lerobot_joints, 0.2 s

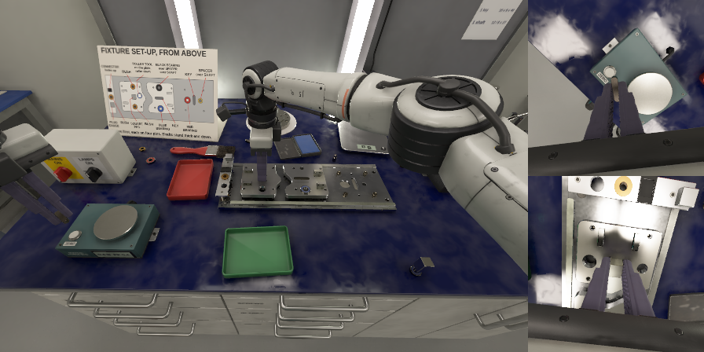R joints 94 -6 -109 39 -72 81 -45, 584 5 52, 0 0 -100, 100 -2 0, 19. L joints 119 78 -113 109 97 -92 87, 396 403 128, 0 0 -100, 83 -56 0, 9. Torso joints 374. Base. Head 0 46. Camera 151 0 484, 70 0 -72, 0 -100 0
{"right_j1.pos": 93.9, "right_j2.pos": -6.4, "right_j3.pos": -109.2, "right_j4.pos": 39.5, "right_j5.pos": -72.1, "right_j6.pos": 80.7, "right_j7.pos": -44.9, "right_grip.pos": 14, "left_j1.pos": 118.6, "left_j2.pos": 77.5, "left_j3.pos": -113.5, "left_j4.pos": 109.5, "left_j5.pos": 97.2, "left_j6.pos": -92.3, "left_j7.pos": 87.1, "left_grip.pos": 7, "t1.pos": 374.0, "forward.pos": 0.0, "left.pos": 0.0, "turn_left.pos": 0.0, "pan.pos": -0.1, "tilt.pos": 45.7}

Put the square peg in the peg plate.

{"right_j1.pos": 93.9, "right_j2.pos": -6.3, "right_j3.pos": -109.2, "right_j4.pos": 39.6, "right_j5.pos": -72.2, "right_j6.pos": 80.7, "right_j7.pos": -44.9, "right_grip.pos": 11, "left_j1.pos": 118.6, "left_j2.pos": 77.5, "left_j3.pos": -113.5, "left_j4.pos": 109.5, "left_j5.pos": 97.2, "left_j6.pos": -92.3, "left_j7.pos": 87.2, "left_grip.pos": 5, "t1.pos": 374.3, "forward.pos": -0.1, "left.pos": 0.0, "turn_left.pos": 0.0, "pan.pos": -0.1, "tilt.pos": 45.7}
